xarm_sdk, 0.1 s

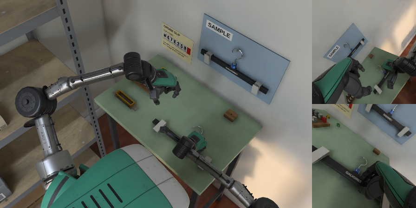R 512 7 26, 6 10 -99, 98 -21 4, 18, tips 14 27 124, 20 60 126, 4 60 126, -13 59 121, -27 55 109. L 479 110 323, 2 1 -100, -82 57 -1, 32, tips 15 -15 124, 15 -79 125, 7 -44 75, -10 -40 66, -21 -39 60. Base. Camera -115 -176 1144, 54 29 -79, 48 -88 0
right.set_servo_cartesian([511.7, 7.4, 25.6, 177.8, -6.1, 78.2])
right.set_gripper_position(160)
right.move_thumb(14.3, 26.6, 124.2)
right.move_index(19.8, 59.7, 126.3)
right.move_middle(3.8, 59.6, 126.0)
right.move_ring(-12.8, 58.7, 121.1)
right.move_little(-27.3, 54.6, 109.5)
left.set_servo_cartesian([478.9, 109.8, 322.8, -179.3, 1.3, -125.0])
left.set_gripper_position(283)
left.move_thumb(15.1, -14.5, 124.1)
left.move_index(14.9, -79.1, 125.1)
left.move_middle(6.6, -43.9, 74.5)
left.move_ring(-9.9, -40.4, 66.0)
left.move_little(-21.3, -39.0, 59.8)
base.move(0.0, 0.0, 0.0)

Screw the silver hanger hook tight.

right.set_servo_cartesian([512.1, 7.5, 21.1, 177.8, -6.2, 78.2])
right.set_gripper_position(30)
right.move_thumb(16.7, 53.4, 115.2)
right.move_index(20.4, 43.9, 120.8)
right.move_middle(4.0, 54.1, 124.0)
right.move_ring(-12.4, 55.6, 120.0)
left.set_servo_cartesian([478.8, 109.9, 322.9, -179.3, 1.3, -125.0])
left.set_gripper_position(282)
left.move_thumb(15.2, -14.3, 124.1)
left.move_index(14.9, -79.3, 125.1)
left.move_middle(6.6, -43.8, 74.6)
left.move_little(-21.0, -39.0, 60.0)
base.move(0.1, -0.1, 0.0)
